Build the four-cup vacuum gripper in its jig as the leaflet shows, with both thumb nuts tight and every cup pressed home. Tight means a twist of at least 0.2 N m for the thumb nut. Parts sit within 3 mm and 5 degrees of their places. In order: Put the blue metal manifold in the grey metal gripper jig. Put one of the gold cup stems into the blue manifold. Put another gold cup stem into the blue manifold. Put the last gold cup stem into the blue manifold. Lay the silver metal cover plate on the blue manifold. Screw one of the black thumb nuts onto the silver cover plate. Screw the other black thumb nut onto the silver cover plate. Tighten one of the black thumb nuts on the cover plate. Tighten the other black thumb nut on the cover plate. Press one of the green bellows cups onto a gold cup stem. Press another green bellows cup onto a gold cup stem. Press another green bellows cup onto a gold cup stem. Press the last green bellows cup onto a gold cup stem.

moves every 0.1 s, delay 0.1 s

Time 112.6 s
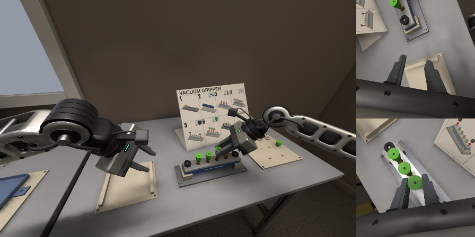C530 R538583334440579515523499597024e619551273 L480572313541585533469547418036e390541275

R501511501
R500511500
R500511500
R501513500
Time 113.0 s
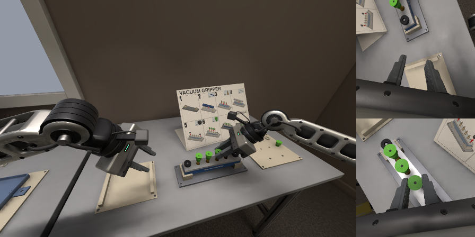C530 R538587334440579515523499597024e619552273 L480572313541585533469547418036e390541275

R501513500
hold
R501508499
R501504499
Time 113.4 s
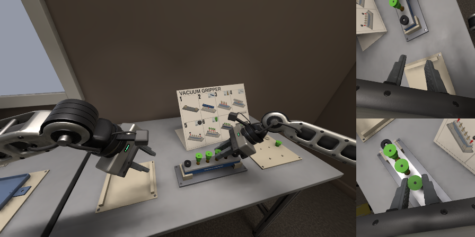C530 R538587335439577516523499597024e620552273 L480572313541585534469548418036e390541276

R501500499
R500497500
R500496500
hold
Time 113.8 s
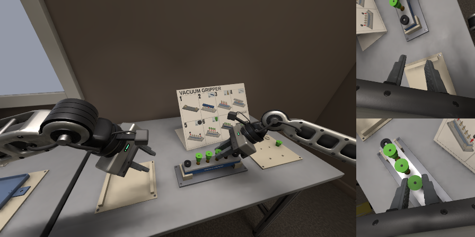C530 R538587334440579515523500597024e619552273 L480572313541585533469547418036e390541275

hold
R500497500500500500512
hold
R501499499
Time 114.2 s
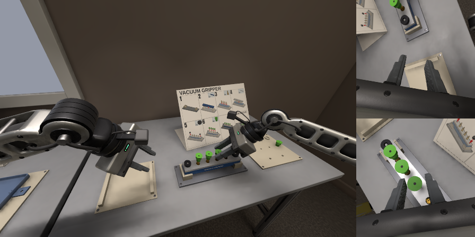C530 R538586334440579515523499597036e619552273 L480572313541585533469547418036e390541275

hold
R501494500e501494501
R501482500500501500500
R507475503500504500500
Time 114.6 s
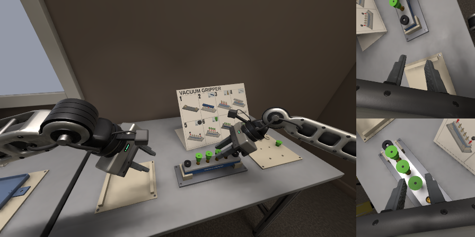C530 R539584334440579515523499597036e620550273 L480572313541585533469547418036e390541275

R516477506500507500500
R528487512500512500504
R537500516500516500500
R543509517500519501500
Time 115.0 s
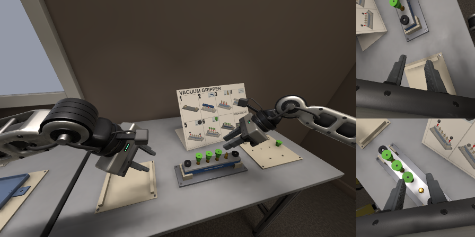C530 R547576338443579523536499593040e622546270 L480572313541585533469547418036e390541275

R545512518500520500500
R546511518500520500500
R546511518500519500500
R546511518500519500500
